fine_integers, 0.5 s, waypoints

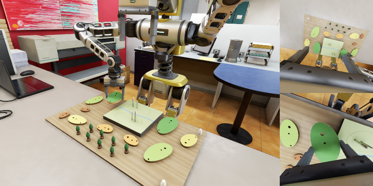R 295 -150 82, 1 0 -100, -50 87 0, 84. L 454 104 438, 0 0 -100, 0 -100 0, 110. Base. Camera 894 417 496, -76 -50 -43, -56 82 4
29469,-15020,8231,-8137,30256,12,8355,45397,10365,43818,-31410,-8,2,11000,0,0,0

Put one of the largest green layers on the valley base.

26401,-3718,12456,-19303,24753,-41,7401,45404,10386,43808,-31417,-6,-1,11000,-26,-5,-4
